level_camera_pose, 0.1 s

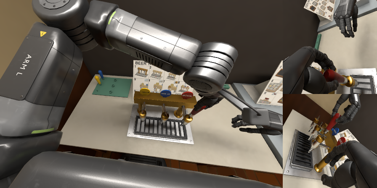R 410 401 128, -36 91 18, -82 -40 41, 26, tips 15 26 124, 24 67 126, 7 68 126, -10 40 66, -21 39 60. L 224 313 177, -2 100 1, -92 -1 -39, 21, tips 15 -27 125, 23 -61 125, 6 -63 125, -11 -43 56, -22 -42 51. Base. Head 7 52. Camera 623, 0 80 60, 100 1 0
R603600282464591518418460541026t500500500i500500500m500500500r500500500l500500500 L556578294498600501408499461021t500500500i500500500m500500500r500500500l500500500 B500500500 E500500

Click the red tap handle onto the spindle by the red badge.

Rt500499500i500499500 L556580294498600501408499461005t501484495i499506498m500510496l501500500 E499500
